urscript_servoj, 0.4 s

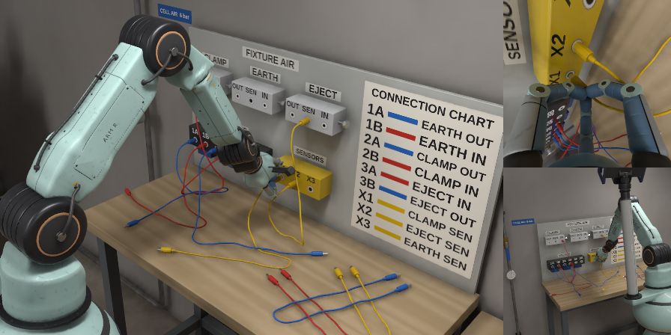R joints 1 33 110 -37 -18 -134, 626 38 131, 69 17 -70, -72 18 -67, 1, tips 0 -9 130, 8 2 133, -8 2 133. Torso joints 280. Base. Camera -397 -860 880, 64 61 -46, 69 -72 0
servoj([0.0116, 0.5681, 1.9147, -0.6377, -0.3100, -2.3458])
rq_move(253)
set_thumb([0.000, -0.009, 0.130])
set_index([0.008, 0.002, 0.133])
set_middle([-0.008, 0.002, 0.133])
set_torso([0.280])
set_base([0.000, 0.000, 0.0000])

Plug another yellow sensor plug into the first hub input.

servoj([0.0082, 0.5840, 1.8865, -0.6526, -0.2993, -2.3275])
rq_move(255)
set_thumb([0.000, -0.006, 0.128])
set_index([-0.003, -0.002, 0.126])
set_middle([0.002, -0.002, 0.125])
set_base([0.000, 0.000, -0.0002])
